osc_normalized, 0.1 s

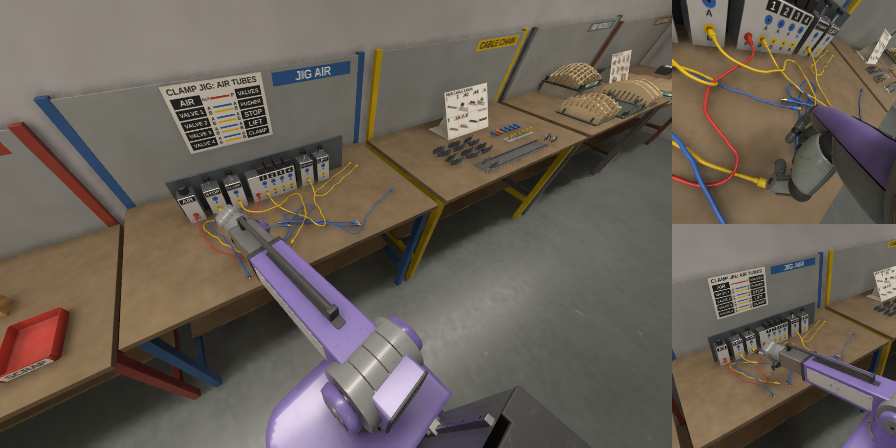R 694 -49 80, 1 15 -99, 34 -93 -14, 12, tips 18 26 104, 17 70 105, 6 36 86, -8 32 78, -18 32 70. Base. Camera 16 119 838, 51 -45 -73, -66 -75 0

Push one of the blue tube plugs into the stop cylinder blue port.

[0.030, -0.104, -0.006, -0.020, -0.016, 0.081, 0.75, 0.000, 0.000, 0.000, 0.000, 0.000, 0.000, 0.000, 0.000, 0.000, 0.000, 0.000, 0.000, 0.000, 0.000, 0.000, 0.000, 0.000, 0.000]
